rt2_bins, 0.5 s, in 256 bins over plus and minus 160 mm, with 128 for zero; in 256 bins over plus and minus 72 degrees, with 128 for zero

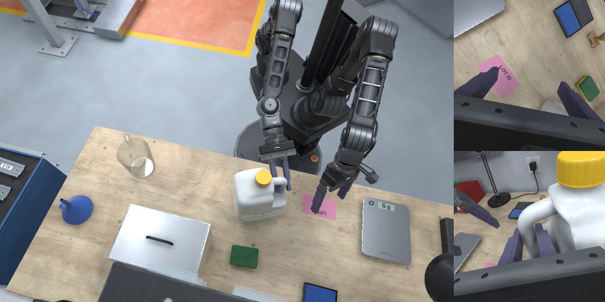R 434 405 1115, 30 85 -44, 94 -34 -2, 24. L 322 511 1080, 24 29 -93, 97 -4 23, 110. Camera 751 589 1983, -24 -40 -89, -86 51 0

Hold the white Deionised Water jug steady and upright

0 132 119 131 128 126 129 255 131 108 127 131 136 106 93
